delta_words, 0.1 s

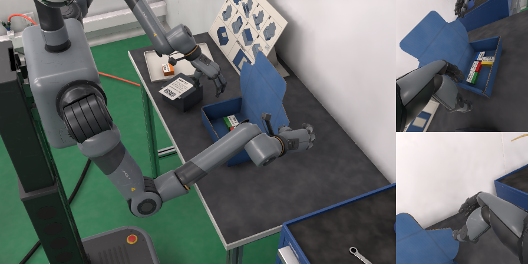R 277 1064 1083, 8 48 88, 99 2 -10, 46, tips 17 15 123, 26 78 125, 6 78 125, -15 79 121. L 13 1135 1360, 0 100 0, -94 0 34, 60, tips 17 -9 124, 27 -85 125, 6 -85 125, -13 -40 67. Base. Camera 1271, -1 70 71, 100 2 0

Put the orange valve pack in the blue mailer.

R right 0 close 1t500500500i500500500m500500500r500500500 L left 16 up 1 away 34 ccw 9 open 2t500502500i500500500m500500500r500500499
